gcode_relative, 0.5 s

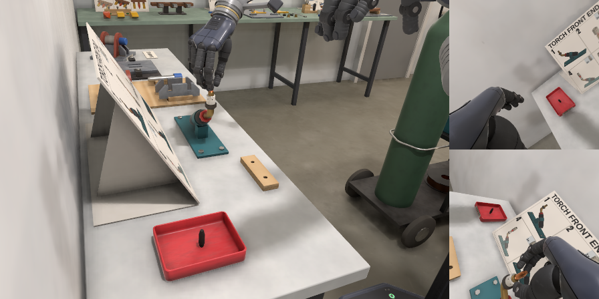R 587 -333 175, 7 6 -100, 78 62 9, 20, tips 15 29 125, 24 64 125, 7 65 125, -10 40 66, -21 39 60. L 520 31 360, 0 0 -100, -100 0 0, 96, tips 15 12 123, 21 -106 124, 4 -106 125, -13 -107 122, -28 -104 102. Base. Camera 812 355 421, -31 -81 -50, -94 33 5

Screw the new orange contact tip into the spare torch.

T1 G91 G1 X-0.2 Y0.3 Z0.1 A-0.2 B-0.3 C20.0 S20.3
